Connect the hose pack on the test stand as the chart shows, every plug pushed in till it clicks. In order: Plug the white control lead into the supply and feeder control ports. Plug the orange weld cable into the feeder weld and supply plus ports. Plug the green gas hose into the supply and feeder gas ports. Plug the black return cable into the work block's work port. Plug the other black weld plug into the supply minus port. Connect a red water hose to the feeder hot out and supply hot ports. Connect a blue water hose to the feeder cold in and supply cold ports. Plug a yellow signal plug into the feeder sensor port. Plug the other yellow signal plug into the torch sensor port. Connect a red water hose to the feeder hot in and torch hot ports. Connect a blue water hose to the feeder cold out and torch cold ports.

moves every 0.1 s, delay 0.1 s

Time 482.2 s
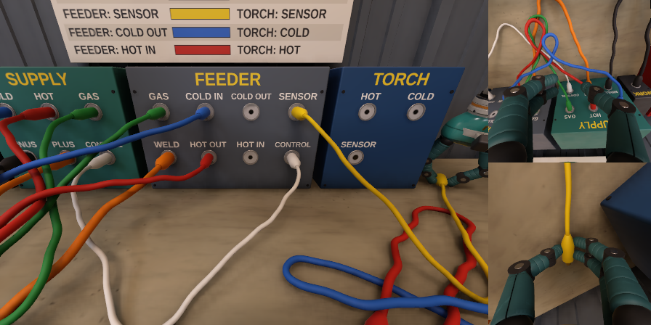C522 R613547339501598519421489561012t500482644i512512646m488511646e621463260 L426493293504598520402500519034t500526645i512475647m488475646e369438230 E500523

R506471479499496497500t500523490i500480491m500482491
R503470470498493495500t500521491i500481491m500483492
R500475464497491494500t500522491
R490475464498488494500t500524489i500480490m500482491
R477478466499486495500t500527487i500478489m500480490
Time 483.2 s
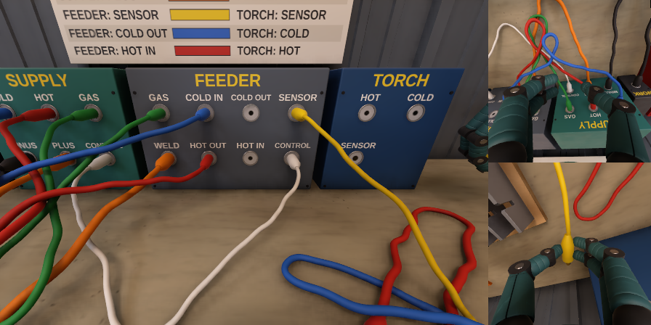C522 R595526314506598520404500528013t500482644i512512646m488511646e629449242 L426493293504598520402500519034t500526645i512475647m488475646e369438230 E500523

R451502503497487501500m500483492
R452502505497487501500
R454505506497487501500
R457507510498489501500e475502531
R463509513498492500500e475504529
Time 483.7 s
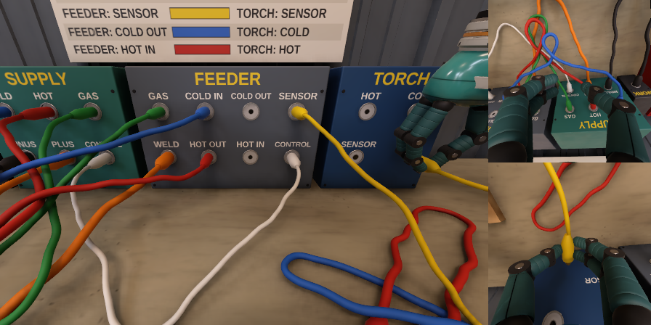C522 R569527315501599516400500503013t500482644i512512646m488511646e620448256 L426493293504598520402500519034t500526645i512475647m488475646e369438230 E500523

R474510514499495500500e479506523
R484510513
R493506509
hold
hold
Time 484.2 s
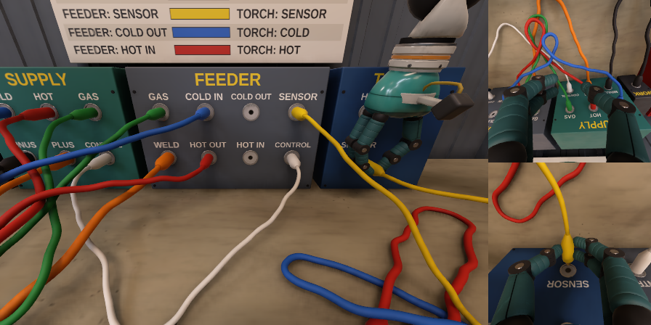C522 R557532321499599514400500494013t500482644i512512646m488511646e611451267 L426493293504598520402500519034t500526645i512475647m488475646e369438230 E500523

hold
hold
R501500503
R501500506501501500500
R500500508
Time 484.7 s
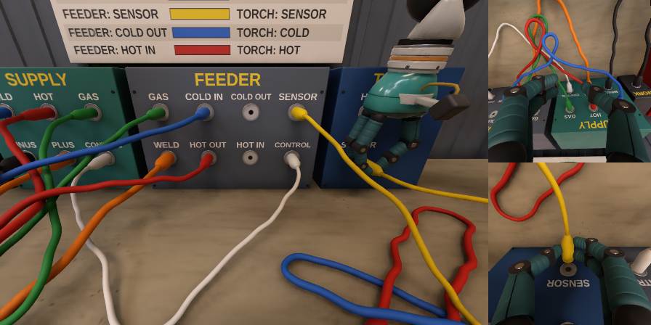C522 R557532322499599515400500495013t500482644i512512646m488511646e611451267 L426493293504598520402500519034t500526645i512475647m488475646e369438230 E500523

R500500508
R500500507
R500500506
R500500505
R500500504
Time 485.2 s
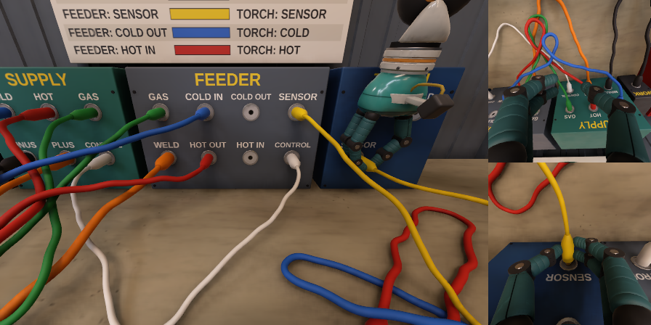C522 R557532326499599515400500495013t500482644i512512646m488512646e609452269 L426493293504598520402500519034t500526645i512475647m488475646e369438230 E500523

R500500503
R500500503t500525489i500479490m500480490
Rt500528486i500476488m500478488
Rt500531484i500474487m500476487
hold
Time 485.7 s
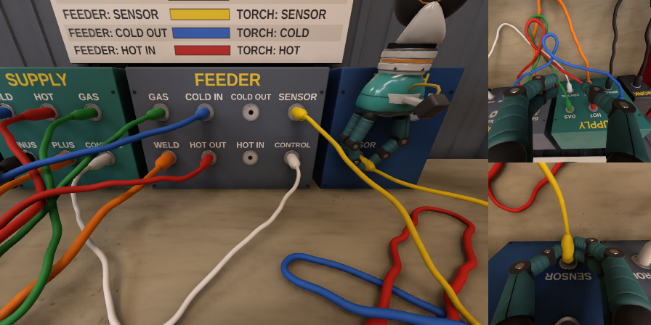C522 R557532327499599515400500495013t500482644i512512646m488511646e609452269 L426493293504598520402500519034t500526645i512475647m488475646e369438230 E500523

R500500505
R500500507i500474486
R500499509
R500499510
R500500511
R500500512
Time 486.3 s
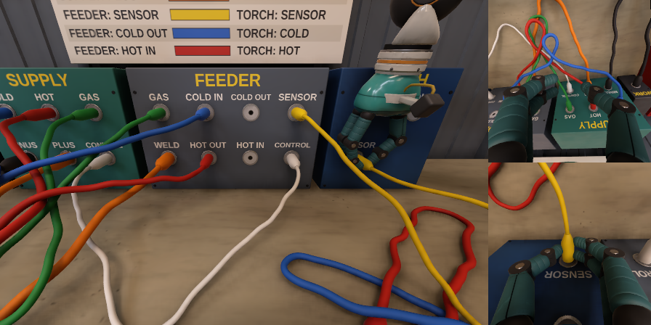C522 R557532328500599514400500495013t500482644i512512646m488511646e608453271 L426493293504598520402500519034t500526645i512475647m488475646e369438230 E500523

R500500509
Rt500531483i500474487
hold
hold
R500500503 L507501503500493500500t500509500i500492500m500492500
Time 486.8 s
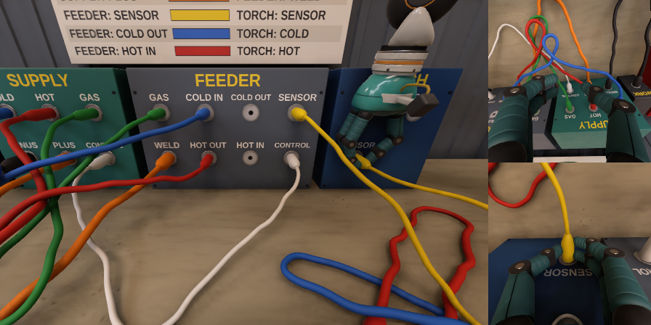C522 R557532330500599514400500495013t500482644i512512646m488511646e607453271 L426493293504598520402500519034t500526645i512475647m488475646e369438231 E500523

R500500499t500524488i500480491m500482491 L515502503500485500500t500516500i500484500m500484500
Rt500509497i500493498m500494498 L525502503499477500500
Rt500499500i500501500m500501500 L533502503499470499500
R500499501t500498500i500502500m500502500 L540502503500462499500
R500497500t500500499i500500499m500500499 L545503504500457499500e540479546
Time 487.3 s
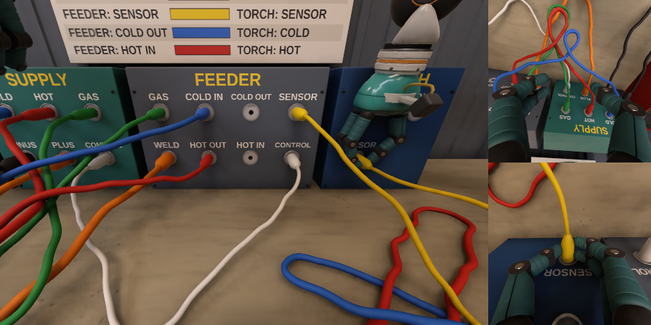C522 R557532329500599515400500495016t500480645i512514647m488513646e608453270 L437494294496598519402500479064t500541645i512460647m488460647e375435241 E500523

R500490498t500500499i500501500m500500499 L547503504499456499500
R501481493t500494500i500508500m500508500 L547503503499455499500
R505471485t500492501i500510500m500511501e510482486 L547503503499454498500
R510466476501498500500t500495501i500509500m500510501 L546503503500455498500
R517462466501497500500 L546503503500455498500e550491524
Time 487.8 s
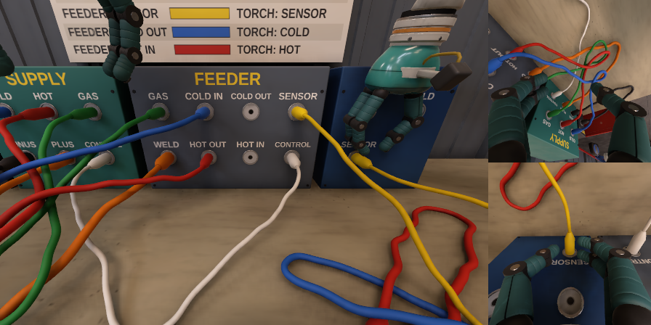C522 R558522324499599516400500495029t500474645i512521647m488520646e610448267 L462495295484598509450500414065t500542645i512459647m488459646e399426264 E500523

R523462458501496500500m500503500 L546504503500455498500e549492519
R526462455502495500500 L546503504501455498500e545495515
R526463455502495500500 L546504504501455498500e544497512
R523467460501496501500 L546503503501455498500
R519472466500497501500 L545503503501456498500
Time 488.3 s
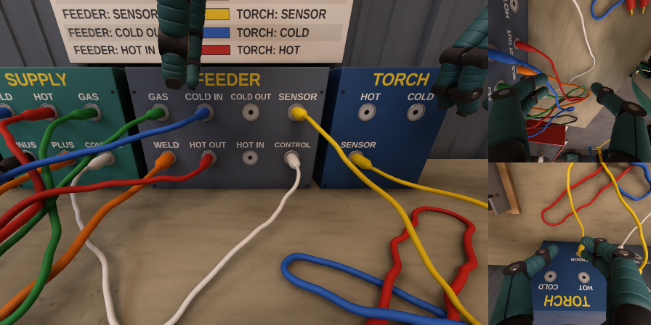C522 R570501302498598521401500487033t500474645i512525647m488525646e625440244 L487498297484599495531500405065t500542645i512459647m488459646e426422274 E500523

R514479475500497500500 L544504503501461498500
R510485483 L541504503501468498500
R505493492 L533503503500479499500e530502501
R501498497 L524501502500489499500
R500500500 L513500501
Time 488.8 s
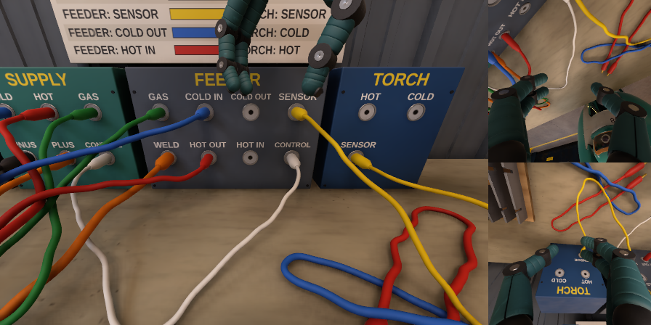C522 R576493292497598521401500484033t500474645i512525647m488525646e631440229 L508499298491599488578500437065t500542645i512459647m488459646e445424277 E500523

hold
hold
hold
hold
B493497500
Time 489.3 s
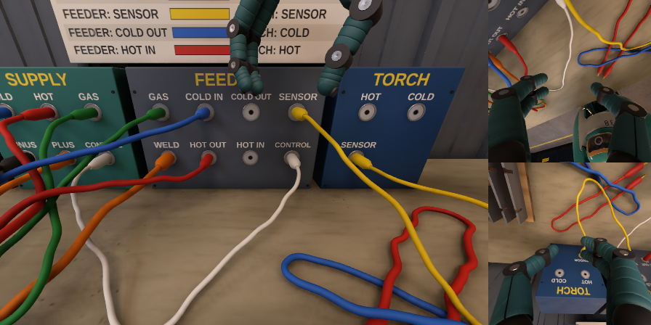C522 R576493292497598521401500484033t500474645i512525647m488525646e631439229 L510499298492599489579500439065t500542645i512459647m488459646e448424276 E500523

B480491500
B466485500
B455481500
B448478500
B447477500
